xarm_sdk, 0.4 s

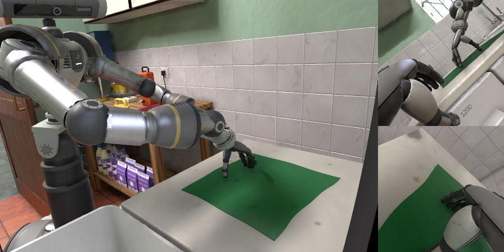R 660 -173 861, 1 1 -100, 79 62 2, 81, tips 12 -7 103, 18 89 104, 3 89 105, -11 90 102, -24 88 86. L 643 78 860, 28 -63 -72, -29 66 -69, 52, tips 13 -7 105, 18 -72 105, 3 -72 105, -10 -73 102, -23 -73 92. Camera 551 -937 1239, -3 96 -28, 100 1 -9
right.set_servo_cartesian([660.0, -173.1, 861.5, 179.1, -0.1, 128.2])
right.set_gripper_position(850)
right.move_thumb(11.8, -7.0, 102.9)
right.move_index(17.7, 89.0, 104.3)
right.move_middle(3.0, 88.5, 104.9)
right.move_ring(-10.5, 89.9, 102.2)
right.move_little(-23.7, 87.8, 85.8)
left.set_servo_cartesian([643.2, 78.4, 860.4, -136.2, 0.0, -155.9])
left.set_gripper_position(550)
left.move_thumb(12.7, -7.0, 104.8)
left.move_index(17.6, -71.7, 105.2)
left.move_middle(3.4, -72.0, 105.2)
left.move_ring(-10.4, -72.6, 102.2)
left.move_little(-22.9, -73.0, 92.3)

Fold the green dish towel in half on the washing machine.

right.set_servo_cartesian([627.3, -129.7, 855.5, 180.1, -0.5, 129.8])
right.move_thumb(14.4, -6.8, 102.9)
right.move_middle(5.0, 87.5, 105.9)
left.set_servo_cartesian([643.7, 78.5, 859.8, -136.2, 0.0, -155.9])
left.set_gripper_position(553)
left.move_thumb(12.8, -6.8, 104.8)
left.move_index(17.6, -72.1, 104.7)
left.move_middle(3.4, -72.2, 105.3)
left.move_ring(-10.4, -73.0, 102.1)
left.move_little(-23.0, -74.9, 91.3)
